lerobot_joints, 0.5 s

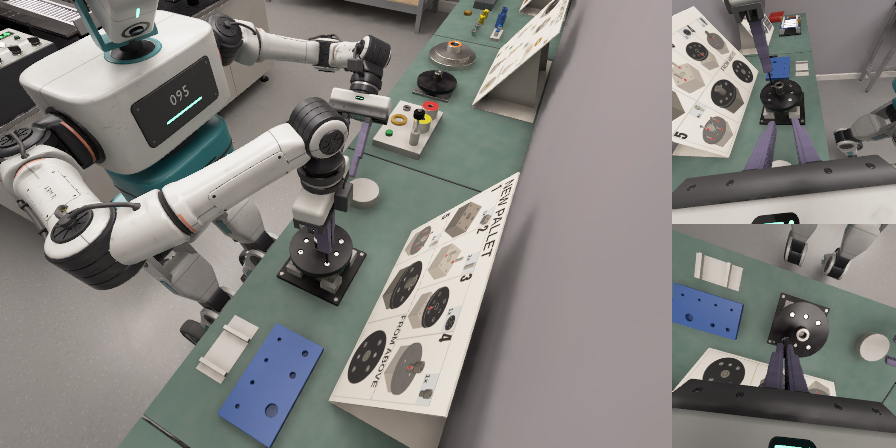R joints 100 19 -83 77 -83 102 -130, 512 -84 150, 0 0 -100, -15 99 0, 4. L joints 51 53 -36 111 -75 73 -35, 452 110 147, 12 -78 -62, -99 -16 0, 30. Torso joints 316. Base. Camera 710 -409 695, -29 54 -79, 89 46 -1
{"right_j1.pos": 100.1, "right_j2.pos": 19.5, "right_j3.pos": -83.3, "right_j4.pos": 77.2, "right_j5.pos": -82.7, "right_j6.pos": 101.8, "right_j7.pos": -129.8, "right_grip.pos": 3, "left_j1.pos": 50.6, "left_j2.pos": 53.4, "left_j3.pos": -35.9, "left_j4.pos": 111.3, "left_j5.pos": -75.0, "left_j6.pos": 73.4, "left_j7.pos": -34.7, "left_grip.pos": 23, "t1.pos": 315.5, "forward.pos": 0.0, "left.pos": 0.0, "turn_left.pos": 0.0}

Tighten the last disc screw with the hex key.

{"right_j1.pos": 98.5, "right_j2.pos": 19.6, "right_j3.pos": -82.6, "right_j4.pos": 77.7, "right_j5.pos": -84.1, "right_j6.pos": 101.7, "right_j7.pos": -156.9, "right_grip.pos": 0, "left_j1.pos": 50.6, "left_j2.pos": 53.3, "left_j3.pos": -36.0, "left_j4.pos": 111.2, "left_j5.pos": -75.0, "left_j6.pos": 73.5, "left_j7.pos": -34.7, "left_grip.pos": 23, "t1.pos": 315.5, "forward.pos": 0.0, "left.pos": 0.0, "turn_left.pos": 0.0}
